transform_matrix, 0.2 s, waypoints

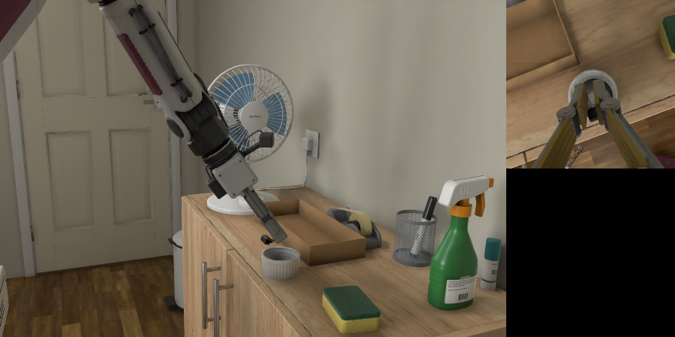R 121 -581 87, -10 -56 -82, -98 18 0, 9. Camera -660 -223 409, 91 -36 -22, -36 -93 1
matrix: -0.149 -0.984 -0.101 0.121 -0.806 0.180 -0.564 -0.581 0.573 -0.003 -0.820 0.087; gripper: 0.009

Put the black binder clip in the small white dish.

matrix: -0.150 -0.983 -0.102 0.121 -0.807 0.181 -0.562 -0.581 0.572 -0.002 -0.821 0.086; gripper: 0.000
